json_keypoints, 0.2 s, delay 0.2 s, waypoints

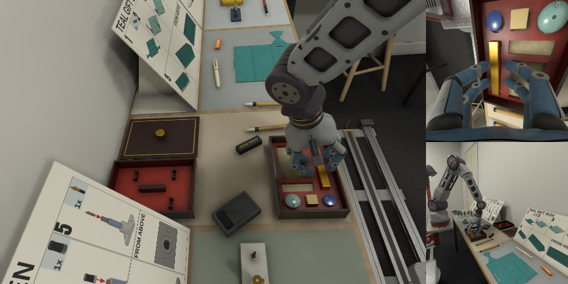R 514 -341 36, -33 3 -94, 95 2 -33, 27, tips 19 -22 146, 18 22 146, -18 23 147, -18 -21 147. Base. Camera 703 7 566, 6 -62 -78, -100 0 -8
{"arm": {"points": [553.4, -344.7, 149.9, 492.0, -341.7, 44.1, 536.6, -341.0, 28.8], "thumb": [18.5, -21.5, 146.2], "index": [18.4, 21.6, 146.5], "middle": [-18.4, 23.2, 147.1], "ring": [-18.4, -21.1, 146.8]}, "base": [0.0, 0.0, 0.000]}

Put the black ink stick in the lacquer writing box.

{"arm": {"points": [546.8, -283.0, 167.0, 490.4, -300.5, 61.0, 525.2, -302.2, 49.2], "thumb": [18.5, -16.0, 146.2], "index": [18.4, 15.5, 146.5], "middle": [-18.4, 16.0, 146.5], "ring": [-18.4, -13.9, 146.3]}, "base": [0.1, -0.6, 0.000]}
